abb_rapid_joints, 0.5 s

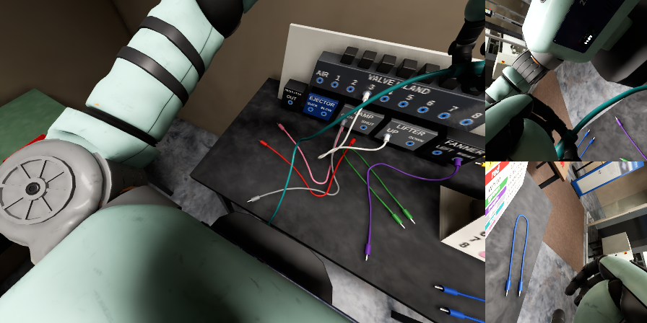R joints 135 74 -134 107 -109 136 -82, 355 -352 264, -30 17 -94, -50 -87 0, 12, tips 15 22 90, 14 57 92, 5 37 62. L joints 107 28 -47 81 162 -112 -42, 364 -87 415, 25 -30 -92, 92 36 14, 2, tips 15 -28 89, 15 -48 91, 6 -38 53. Torso joints 276. Base. Head 30 56. Camera 100 34 536, 41 28 -87, 50 -87 -5
T_ROB_R: MoveAbsJ [134.8,74.3,-133.7,106.6,-109.4,136.3,-81.9], vmax, fine, tool0;
T_ROB_R: g_MoveTo 12.2;
T_ROB_R: Set_thumb [14.7,22.2,90.1];
T_ROB_R: Set_index [14.2,57.3,91.7];
T_ROB_R: Set_middle [5.3,36.6,62.1];
T_ROB_L: MoveAbsJ [107.4,27.7,-47.3,80.9,162.4,-112.4,-41.5], vmax, fine, tool0;
T_ROB_L: g_MoveTo 2.0;
T_ROB_L: Set_thumb [14.5,-28.3,89.3];
T_ROB_L: Set_index [15.4,-48.0,91.3];
T_ROB_L: Set_middle [5.6,-37.6,53.0];
Set_torso [276.1];
Set_base [0.0,0.0,0.0];
Set_head [29.9,56.0];

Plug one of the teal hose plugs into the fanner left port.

T_ROB_R: g_MoveTo 12.3;
T_ROB_R: Set_thumb [14.4,21.8,90.7];
T_ROB_R: Set_index [14.3,57.7,91.0];
T_ROB_R: Set_middle [5.3,36.7,62.0];
T_ROB_L: MoveAbsJ [112.4,25.5,-48.7,72.2,160.3,-111.7,-38.5], vmax, fine, tool0;
T_ROB_L: g_MoveTo 0.0;
T_ROB_L: Set_thumb [16.6,-42.2,83.3];
T_ROB_L: Set_index [19.1,-32.6,80.9];
T_ROB_L: Set_middle [5.6,-37.7,53.0];
